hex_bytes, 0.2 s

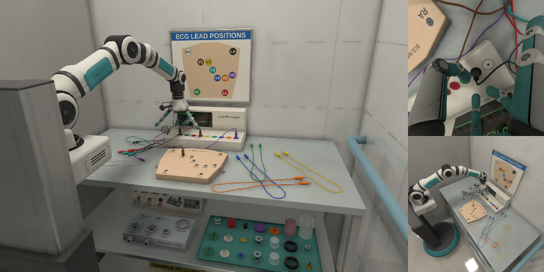R -140 467 1402, -1 100 0, 24 0 97, 40, tips 0 -28 133, 113 -37 129, 16 22 132, -17 23 132, -110 -35 132. Base. Camera 570, -1 35 94, 100 3 0

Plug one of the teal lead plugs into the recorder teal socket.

8817B45F98028018C7BE9800800800800800800800800800800800800800800800800800800
